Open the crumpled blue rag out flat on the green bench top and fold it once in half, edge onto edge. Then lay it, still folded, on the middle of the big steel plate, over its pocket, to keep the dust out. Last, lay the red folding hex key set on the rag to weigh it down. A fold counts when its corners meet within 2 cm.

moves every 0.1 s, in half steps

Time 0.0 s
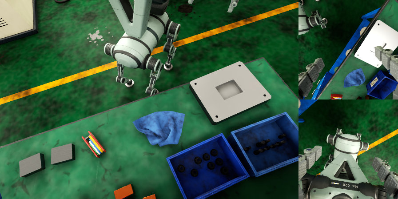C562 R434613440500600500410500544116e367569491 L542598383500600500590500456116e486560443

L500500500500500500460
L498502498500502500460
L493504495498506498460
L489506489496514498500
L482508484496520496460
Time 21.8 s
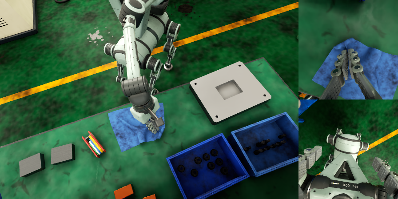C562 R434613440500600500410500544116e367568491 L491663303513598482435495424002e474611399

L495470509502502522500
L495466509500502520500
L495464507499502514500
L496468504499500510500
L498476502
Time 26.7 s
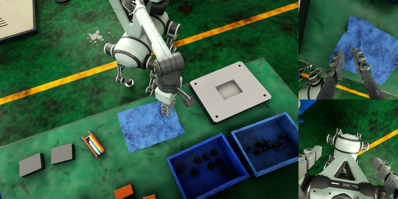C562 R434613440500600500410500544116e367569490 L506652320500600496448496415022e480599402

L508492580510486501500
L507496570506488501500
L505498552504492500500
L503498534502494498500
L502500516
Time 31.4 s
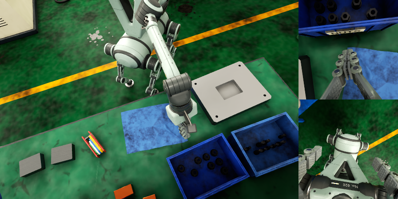C562 R434613440500600500410500544116e367569490 L519659297514595473413499451000e490608395

L490470541512488515500
L493484547514484517500
L489492549516482516500
L487498552520480514500
L488500556521478512500
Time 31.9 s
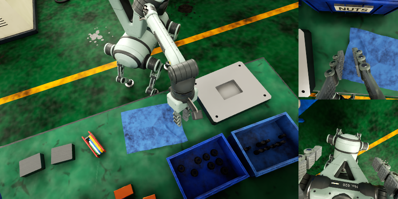C562 R434613440500600500410500544116e367569490 L516655309503599487422494438022e489602398

L486500562519476508500
L485500566517474504500
L484500564512476501500
L486500558508478499500e455472531
L490500543504484500500
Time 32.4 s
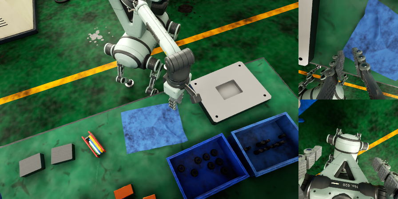C562 R434613440500600500410500544116e367569490 L512655326500600499439500421022e479595405

L493500529502490500500
L497500514502494500500
hold
hold
L500502500
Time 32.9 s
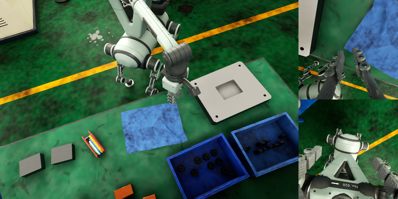C562 R434613440500600500410500544116e367569490 L511655330500600500443500418022e476593407

hold
L500504500
L500508498
L498516498
L498524500
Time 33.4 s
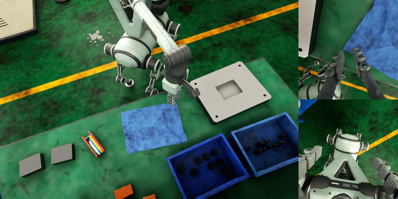C562 R434613440500600500410500544116e367569491 L511657330500600501443501418022e475594407

L500530500
L500532500
L500530500
L500526500
L500518500
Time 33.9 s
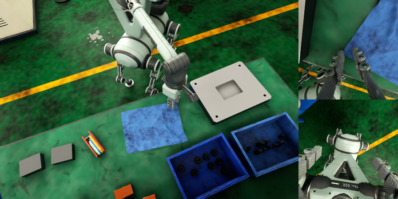C562 R434613440500600500410500544116e367569490 L511665330500600501443501418022e473597406

L500510498
L500510500
hold
L500510500500500500490
L500510500500500500490
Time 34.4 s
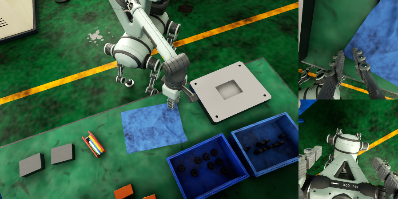C562 R434613441500600500410500544116e367569490 L511665330500600499442500418022e473597406

L500508500502500500490
hold
hold
L502508500500500500492
L502508500500500500494
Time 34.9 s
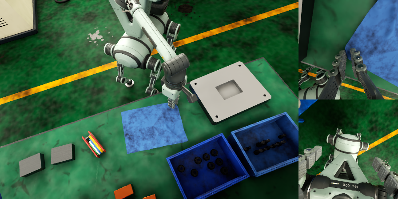C562 R434613441500600500410500544116e367569490 L511665330500600500442500418012e473597406

L502508502502500500494
L502508502502500500494
hold
hold
hold
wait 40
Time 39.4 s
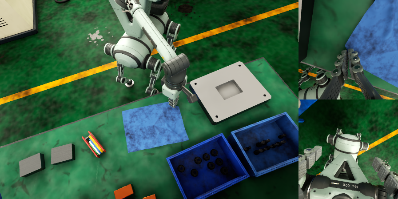C562 R434613440500600500410500544116e367569490 L511666330500600500442500418002e473597406

L501498494
L501490488
L500476478
L497464470
L492456463498502500500
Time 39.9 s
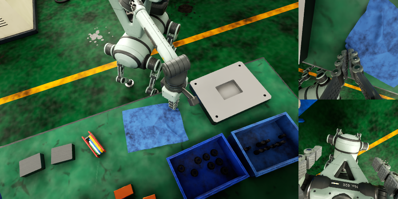C562 R434613440500600500410500544116e367569490 L511661325500600500442500418002e477598403

L488452457494506501500
L481452456490508501500
L476454458488512499500
L468460463486516499500
L464464465486520499500
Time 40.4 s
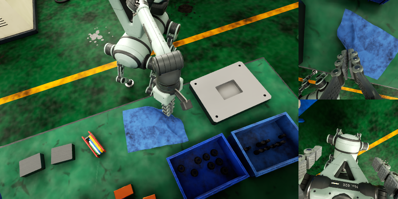C562 R434613440500600500410500544116e367569491 L504647313500600490433493426002e484599401

L461468470484526498500
L459474476484530498500
L456480482488532497500
L458486486490532497500
L461492490491532495500
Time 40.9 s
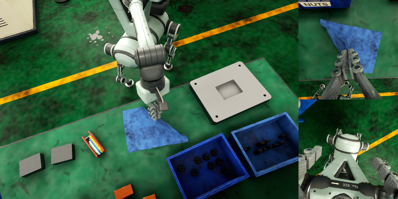C562 R434613440500600500410500544116e367569490 L492641307499598479414488450002e481597403

L463494494493534495500
L463496496493534495500
L464498498495534494500
L464500500497534494500
L464504504499534494500e492496505
